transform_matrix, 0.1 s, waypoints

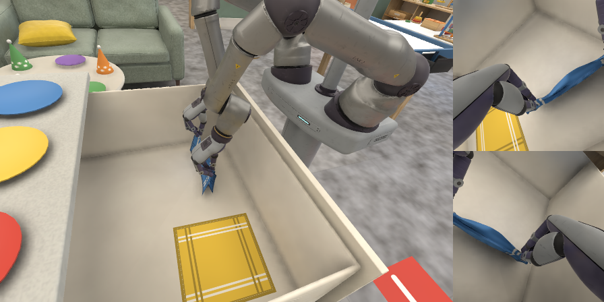R 407 -177 600, -14 3 -99, 97 -18 -14, 0, tips 17 42 138, 23 55 138, 5 53 138, -12 53 133. L 441 17 600, -25 5 -97, -95 17 26, 0, tips 16 -41 138, 23 -55 138, 5 -53 138, -12 -52 134. Camera 686 489 1186, -40 -61 -68, -88 45 11
right matrix: 0.179 0.974 -0.139 0.407 0.984 -0.177 0.033 -0.177 0.007 -0.142 -0.990 0.600; gripper: 0.000; thumb: 0.017 0.042 0.138; index: 0.023 0.055 0.138; middle: 0.005 0.053 0.138; ring: -0.012 0.053 0.133
left matrix: -0.177 -0.951 -0.252 0.441 -0.984 0.169 0.051 0.017 -0.006 0.257 -0.966 0.600; gripper: 0.000; thumb: 0.016 -0.041 0.138; index: 0.023 -0.055 0.138; middle: 0.005 -0.053 0.138; ring: -0.012 -0.052 0.134

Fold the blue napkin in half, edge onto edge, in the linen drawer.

right matrix: 0.179 0.971 -0.157 0.403 0.984 -0.176 0.034 -0.176 0.006 -0.160 -0.987 0.609; thumb: 0.018 0.051 0.135; index: 0.022 0.049 0.136; middle: 0.005 0.051 0.137; ring: -0.012 0.053 0.134
left matrix: -0.185 -0.938 -0.294 0.436 -0.983 0.177 0.054 0.018 0.001 0.299 -0.954 0.608; thumb: 0.017 -0.053 0.134; index: 0.022 -0.049 0.136; middle: 0.005 -0.050 0.136; ring: -0.012 -0.053 0.134
